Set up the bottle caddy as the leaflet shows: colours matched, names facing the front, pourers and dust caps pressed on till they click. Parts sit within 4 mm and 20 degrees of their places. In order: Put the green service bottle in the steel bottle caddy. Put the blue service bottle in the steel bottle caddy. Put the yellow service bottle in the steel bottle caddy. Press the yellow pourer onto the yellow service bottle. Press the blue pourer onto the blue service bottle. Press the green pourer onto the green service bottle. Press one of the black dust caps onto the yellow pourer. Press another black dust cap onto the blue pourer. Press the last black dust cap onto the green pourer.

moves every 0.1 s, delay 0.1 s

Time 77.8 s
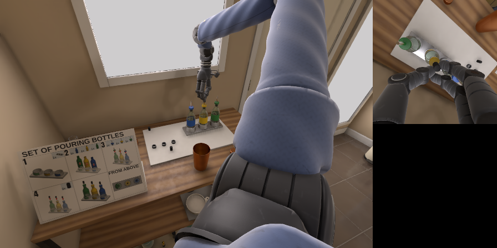C537 R528615475499599486439488422000t500490676i515517679m485501674e578492392 E443536

hold
hold
hold
R501500498t500508497i500487495m500497499
R501501498t500499500i500499500m500499500
R500501498t500499500i500501500m500502500
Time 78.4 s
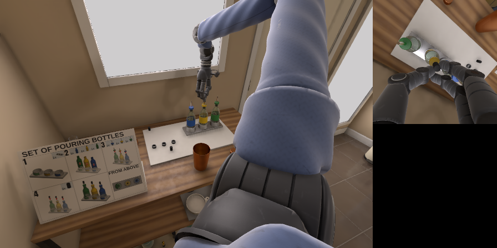C537 R528615475499599486439488422000t500489676i515518679m485501674e578492392 E443536

Rt500498500i500503500m500503500
R500498498t500497500i500503500m500504500
Rt500491500i500507499m500512501
Rt500482500i500514499m500522503
Ri500511499m500522503
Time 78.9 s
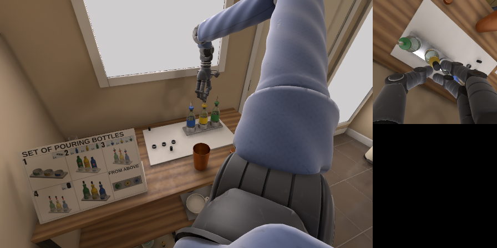C537 R528615475499599486439488422011t500482676i515524679m485509675e578492392 E443536

R501494498i500505499m500516502
R501488498i500499500m500508501
R500480498m500504501
R498475498
R486478497
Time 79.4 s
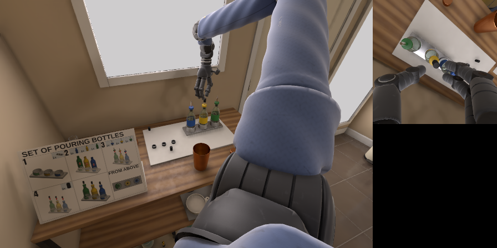C537 R528610475499599486439488422038t500469676i515530678m485529678e578490391 E443536

R473484496501501500500
R461494495502502500500
R454500494502502500500
R450508493502502500500
R448514493503501500500
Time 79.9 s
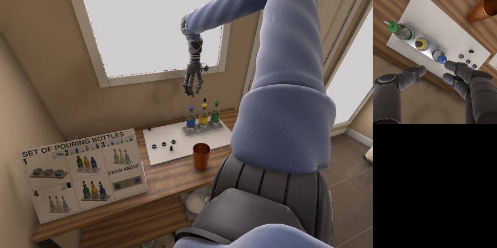C537 R510606474499599488437490423038t500469676i515530678m485529678e571487392 E443536

R449520493503501500500
R451524493503501501500
R453528494502502501500
R455530494502502501500
R456532494503501501500
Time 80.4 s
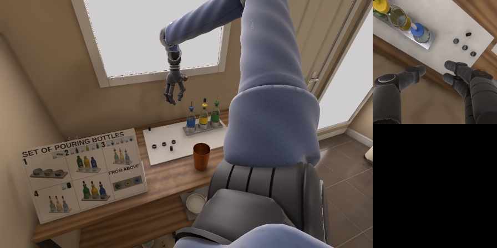C537 R483619471500600492435494425038t500469676i515530678m485529678e556492399 E443536

R457533494503501501500
R458534495503501501500
R458535496
R458536496503501501500
R459535496
